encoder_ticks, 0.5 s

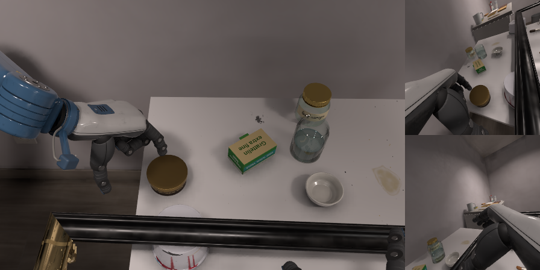R joints -29 55 18 120 23 -17 84, 661 -485 220, 66 53 -53, 75 -54 38, 136, tips 21 -15 175, 30 148 177, 6 149 178, -18 150 173, -40 147 146. L joints 52 25 -78 124 20 -92 84, 570 -71 105, 0 -13 -99, -100 8 -2, 81, tips 21 3 177, 22 -138 178, 9 -62 105, -14 -57 94, -30 -55 85. Torso joints 380. Camera 366 -483 790, 42 43 -80, 71 -70 0
1722,2672,2258,3419,2315,1857,3003,136,21,-15,175,30,148,177,6,149,178,-18,150,173,-40,147,146,2642,2333,1156,3455,2280,997,3004,81,21,3,177,22,-138,178,9,-62,105,-14,-57,94,-30,-55,85,380

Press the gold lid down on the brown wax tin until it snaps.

1722,2672,2257,3417,2316,1858,3003,136,21,-15,175,30,148,177,6,149,178,-18,150,173,-40,147,146,2558,2497,1268,3621,2304,1112,3118,97,21,16,175,22,-148,176,9,-62,105,-14,-57,94,-30,-56,84,380
